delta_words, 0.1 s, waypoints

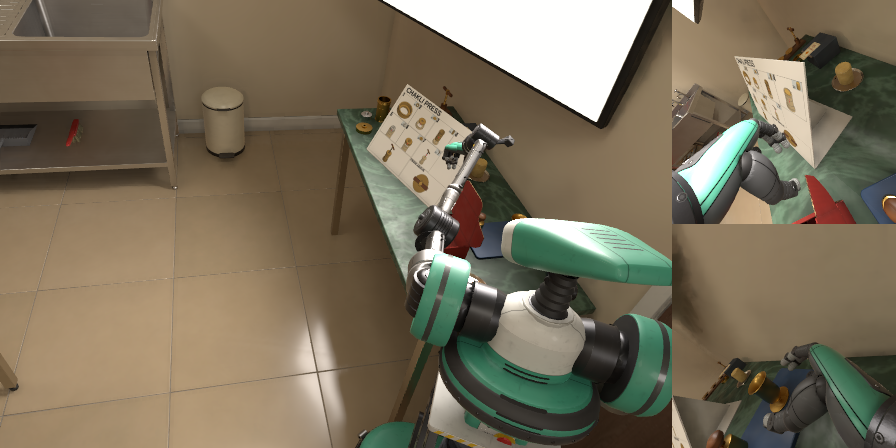R 749 1063 1116, -46 19 87, 89 1 46, 76, tips 15 1 124, 23 92 126, 6 92 125, -10 40 66, -22 39 60. L 490 959 1311, -4 100 -5, 21 -4 -98, 48, tips 15 -16 124, 24 -78 126, 6 -78 125, -10 -40 66, -22 -39 60. Base. Camera 1920, 7 68 73, 100 -10 0

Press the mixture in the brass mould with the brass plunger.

R right 4 down 16 away 22 tipaway 0 close 1t500500500i500500499m500500500l501500499 L right 86 down 25 near 40 tipaway 1 ccw 5 tipleft 1 close 1t500500500i500500500m500500500r500500500l501500499 B500500500
